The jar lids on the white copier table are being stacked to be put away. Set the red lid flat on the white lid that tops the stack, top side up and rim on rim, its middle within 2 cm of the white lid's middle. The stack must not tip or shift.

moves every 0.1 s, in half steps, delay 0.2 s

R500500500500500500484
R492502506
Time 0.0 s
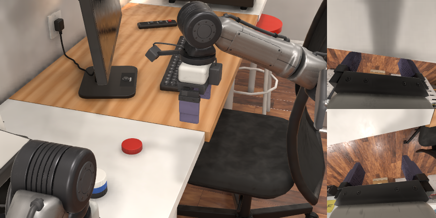C530 R518617456500600500530500595094e592606462 L471624350500600501530499595094e457611278

R479506518e479504501
R463514534e469508501
R449522549e461504501
R440534560e459498500
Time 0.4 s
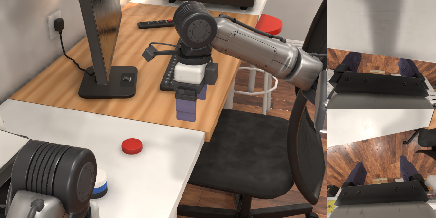C530 R514619460500600500530500595078e588607462 L471624350500600501530499595094e457611278

R436540563e449496500
R436546563e445506497
R438550559
R443556556
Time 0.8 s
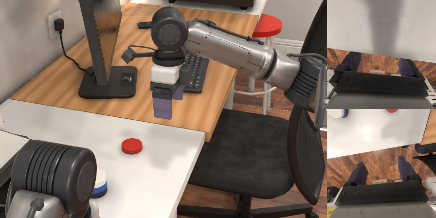C530 R501627473501600499530500595078e577607462 L471624350500600501530499595094e457611278

R444560554
R447566551
R452574544
R460576538
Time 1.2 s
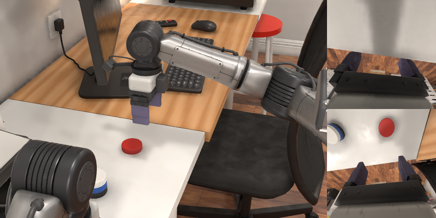C530 R487641485500600499530500595078e565612459 L471624350500600501530499595094e457611278

R468568531
R476556523
R484546515
R492532508
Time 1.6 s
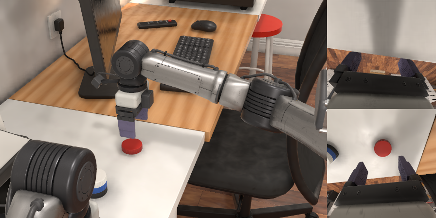C530 R481654491500600500530500595078e555616456 L471624350500600501530499595094e457611278

R497518505
hold
R498502501
hold
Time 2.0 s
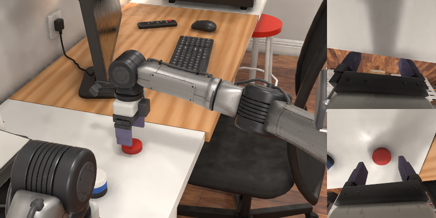C530 R480658492500600500530500595078e553618455 L471624350500600501530499595094e457611278

hold
R500502500
R500514500
R500528500
R502536500
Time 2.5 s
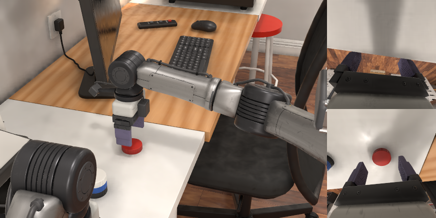C530 R480659492500600500530500595078e553618455 L471624350500600501530499595094e457611278

R502536500500500500460
R500530500500500500460
R498520500500500500460
hold
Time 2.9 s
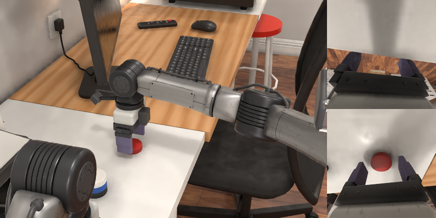C530 R480665492500600500530500595078e553621454 L471624350500600501530499595094e457611278

R500502500500500500460
R502500500500500500460
R502500500500500500460
R500500500500500500490
